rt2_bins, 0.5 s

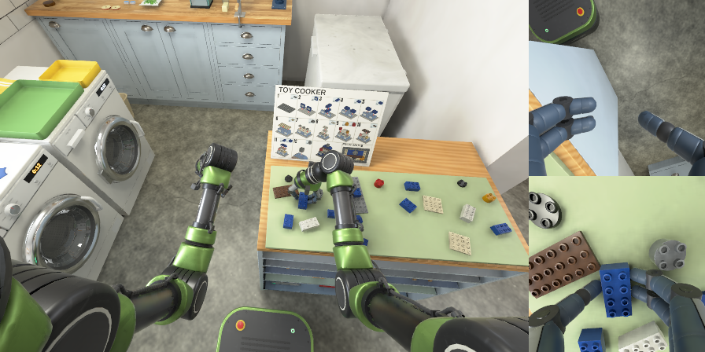R 558 -100 30, 0 -1 -100, -8 -100 1, 32, tips 0 -26 145, 12 23 147, -12 24 147. L 543 226 75, 0 0 -100, 49 87 0, 44, tips 0 31 129, 12 -30 130, -12 -30 131. Base. Camera 105 7 826, 56 5 -83, 9 -100 0

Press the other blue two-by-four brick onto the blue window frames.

0 128 128 128 128 128 128 236 128 132 128 128 122 127 128 122 128 128 128 128 128 128 128 166 128 128 128 128 128 128 128 128 128 128 128 128
